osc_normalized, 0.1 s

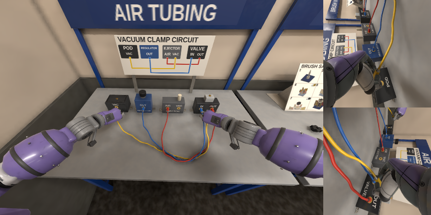R 531 -249 77, 78 -27 -57, 33 95 1, 2, tips 18 34 106, 18 58 107, 7 45 62, -10 43 55. L 526 279 76, 73 36 -58, -44 90 0, 3, tips 18 -34 106, 18 -58 107, 6 -45 62, -10 -43 55. Base. Head 2 45. Camera 130 2 541, 70 2 -71, 3 -100 0

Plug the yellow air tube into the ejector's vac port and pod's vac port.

[0.019, 0.124, -0.005, -0.004, -0.002, 0.072, 1.00, 0.000, 0.006, -0.006, -0.003, -0.006, -0.006, 0.000, 0.000, 0.000, 0.000, 0.000, 0.000, 0.010, 0.016, -0.003, 0.009, -0.021, -0.079, 1.00, 0.000, -0.006, -0.006, 0.001, 0.013, -0.007, 0.000, 0.000, 0.000, 0.000, 0.000, 0.000, 0.000, 0.000, 0.000, 0.000, 0.000]
